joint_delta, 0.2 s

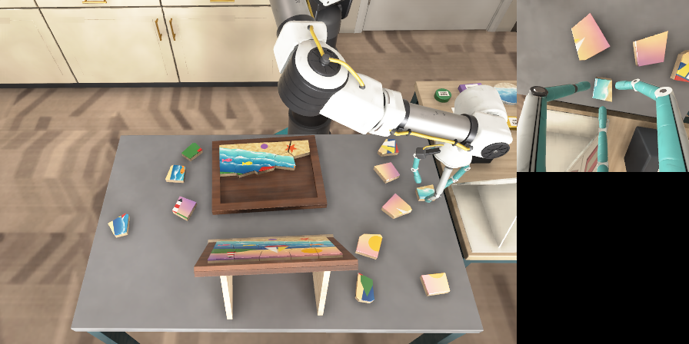R joints 78 26 -100 80 -99 73 108, 534 -42 856, 0 0 -100, -62 78 0, 52, tips 0 -32 199, 28 16 199, -28 16 199. Torso joints 452. Base. Camera 766 -687 1734, -48 29 -83, 53 85 -2

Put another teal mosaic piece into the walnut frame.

R494497498494498495494499t500500500i500500500m501500500 B500500500
